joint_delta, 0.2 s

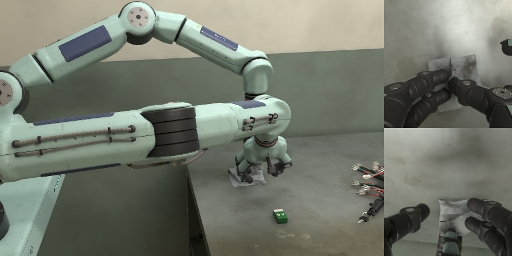R joints 1 85 53 55 -69 56 -150, 745 199 58, 11 58 -81, -99 10 -7, 53, tips 0 -38 177, 15 37 178, -15 37 178. L joints 7 57 7 63 -51 73 75, 744 294 65, 0 3 -100, -11 -99 -3, 0, tips 0 10 175, 15 -7 177, -15 -6 177. Torso joints 494. Camera 424 -954 606, 10 94 -32, 99 -11 -3

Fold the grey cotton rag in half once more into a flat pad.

R501498501501501504497499t500500500i500499500m500500500 L493502506505494499516500t500495498i500505498m500504498
